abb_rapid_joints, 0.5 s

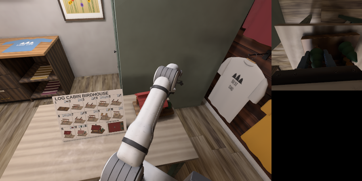R joints 87 65 58 11 66 42, 136 -669 68, 17 17 -97, -71 70 0, 40. Torso joints 615. Base. Head -59 42. Camera -34 78 793, 38 -64 -67, -86 -51 0
MoveAbsJ [86.9,65.3,58.2,11.4,66.4,42.4], vmax, fine, tool0;
g_MoveTo 40.2;
Set_torso [614.5];
Set_base [0.0,0.0,0.0];
Set_head [-59.3,42.1];

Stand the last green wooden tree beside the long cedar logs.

MoveAbsJ [87.1,65.6,58.2,11.5,66.0,42.6], vmax, fine, tool0;
g_MoveTo 30.7;
Set_base [-0.2,0.0,0.0];
